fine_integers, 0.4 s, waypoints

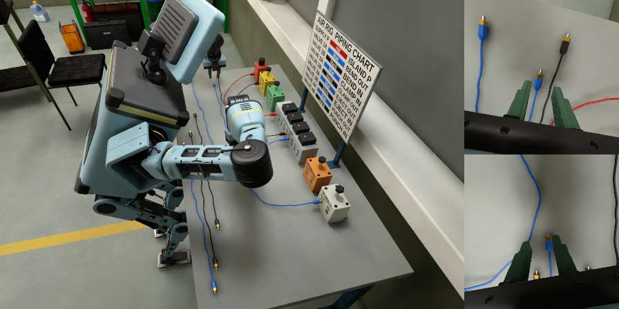R 397 -172 78, 4 -26 -96, -99 -14 0, 32. L 397 426 70, 1 27 -96, 100 -2 0, 32. Base. Camera 191 -851 861, 16 66 -74, 97 -23 0
39702,-17192,7832,22287,-19375,2997,3201,39678,42578,6997,-21000,-20618,-2883,3201,0,0,0

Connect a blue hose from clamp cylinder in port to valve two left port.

38696,-14612,7011,20737,-20941,2748,3201,39313,41907,6999,-20909,-20699,-2867,3150,4,1,0
